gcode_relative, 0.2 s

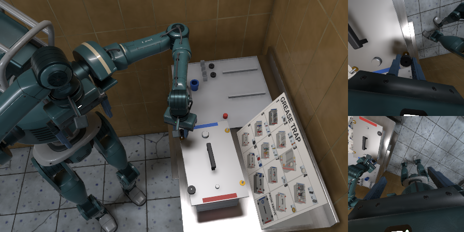R 351 29 562, 0 0 -100, 0 -100 0, 110. L 350 320 184, -1 0 -100, -91 -41 1, 28. Base. Camera 794 -47 1144, -45 34 -83, 69 72 -7

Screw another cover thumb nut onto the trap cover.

T2 G91 G1 X-0.2 Y-0.9 Z-4.8 A0.0 B0.0 C0.0 S0.2
